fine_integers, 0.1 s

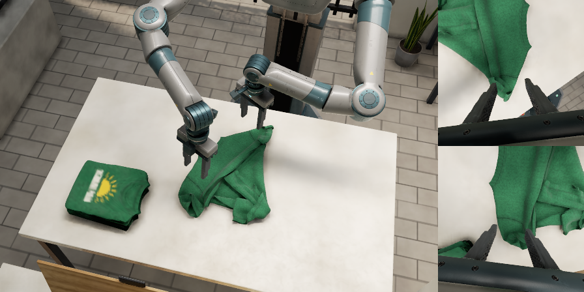R 728 -98 112, 9 -3 -100, 33 95 0, 64. L 469 4 110, 0 0 -100, -39 -92 0, 64. Base. Camera 1409 252 1405, -51 -20 -84, -37 93 0
72756,-9848,11205,5031,30077,-219,6414,46866,431,11021,-30765,6273,39,6394,0,0,0

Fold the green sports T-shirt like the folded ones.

72423,-11431,9871,3587,30558,-148,5564,46294,117,9928,-30241,8446,50,6016,0,0,1
